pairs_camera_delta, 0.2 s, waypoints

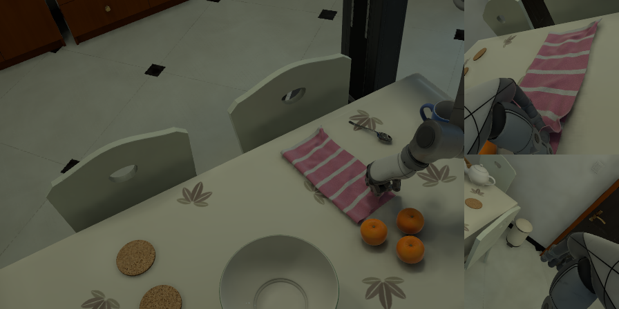R -75 -489 1310, 14 65 75, -88 42 -20, 104, tips 9 -10 133, 25 112 135, 7 113 135, -11 113 131. L 385 91 1237, 23 63 74, 97 -6 -24, 0, tips 18 -43 123, 19 -57 125, 7 -49 68, -12 -47 60. Camera 1057, -13 -65 -75

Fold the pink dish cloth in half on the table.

R: position x=+0 y=+0 z=+0 rotation rx=-0.1 ry=+0.0 rz=+0.0 | L: position x=+3 y=+9 z=-1 rotation rx=+1.3 ry=+3.3 rz=+3.6 grip=+1 thumb thumb_x=+1 thumb_y=-10 thumb_z=-3 index index_x=+2 index_y=+10 index_z=-5 middle middle_x=+0 middle_y=+0 middle_z=+0 ring ring_x=+0 ring_y=+0 ring_z=+0
